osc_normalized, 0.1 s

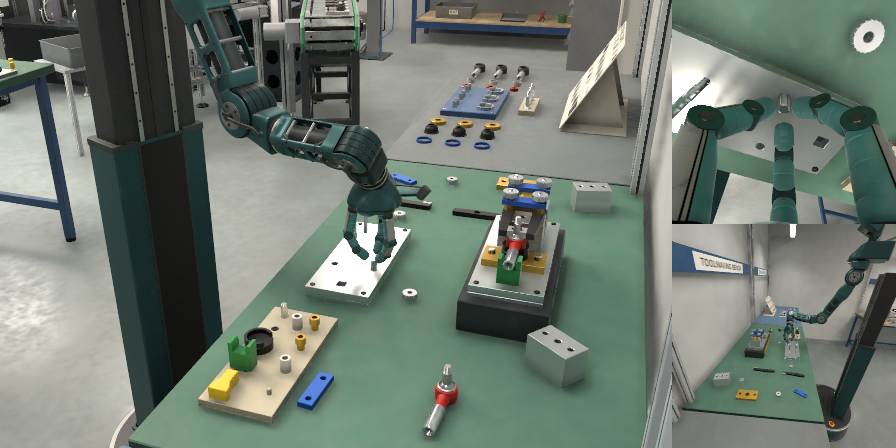R 467 90 61, -1 1 -100, 27 -96 -1, 18, tips 0 -17 152, 15 9 152, -15 8 152. Base. Camera 1246 -846 699, -62 66 -43, 74 68 -2

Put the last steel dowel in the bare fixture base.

[-0.001, -0.022, 0.029, 0.000, -0.001, -0.014, 0.75, 0.000, -0.010, 0.000, 0.009, 0.007, 0.000, -0.006, 0.003, 0.000, 0.000, 0.000, 0.000]
